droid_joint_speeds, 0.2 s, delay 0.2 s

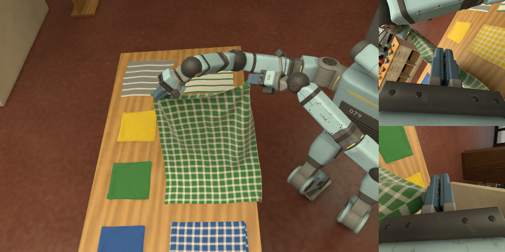R joints 103 51 -65 67 47 -80 135, 766 -599 499, 74 -40 -54, 38 -41 83, 2. L joints 107 -16 -65 70 74 -45 147, 490 -369 523, 28 -91 -30, -59 8 -80, 2. Torso joints 271. Camera 1197 166 1433, -35 -49 -80, -72 69 -10

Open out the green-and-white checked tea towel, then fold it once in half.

[-0.08, 0.18, 0.01, 0.06, 0.15, -0.26, -0.05, 0.97, -0.14, -0.14, -0.12, 0.02, 0.06, 0.15, 0.18, 0.97, 0.000]
